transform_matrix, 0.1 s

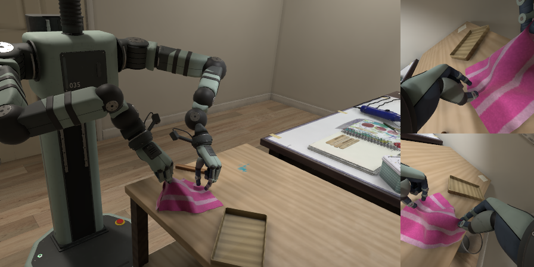R 532 43 88, -3 30 -95, 100 5 -1, 0, tips 13 33 105, 15 43 105, 5 38 53, -8 36 47. L 532 171 26, 4 -29 -96, -99 -13 0, 9, tips 13 -24 104, 13 -55 106, 5 -36 62, -8 -34 56. Camera 1144 -387 544, -69 61 -39, 64 76 5
right matrix: -0.048 0.999 -0.025 0.532 0.953 0.053 0.297 0.043 0.298 -0.010 -0.955 0.088; gripper: 0.000; thumb: 0.013 0.033 0.105; index: 0.015 0.043 0.105; middle: 0.005 0.038 0.053; ring: -0.008 0.036 0.047
left matrix: 0.127 -0.991 0.039 0.532 -0.947 -0.133 -0.292 0.171 0.295 0.000 -0.956 0.026; gripper: 0.009; thumb: 0.013 -0.024 0.104; index: 0.013 -0.055 0.106; middle: 0.005 -0.036 0.062; ring: -0.008 -0.034 0.056

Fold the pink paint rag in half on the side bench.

right matrix: -0.047 0.999 -0.026 0.532 0.953 0.053 0.297 0.043 0.298 -0.010 -0.954 0.088; thumb: 0.015 0.052 0.097; index: 0.017 0.025 0.097
left matrix: 0.127 -0.991 0.039 0.532 -0.947 -0.133 -0.292 0.172 0.294 0.000 -0.956 0.024; gripper: 0.011; thumb: 0.013 -0.022 0.105; index: 0.013 -0.057 0.106; middle: 0.005 -0.037 0.062
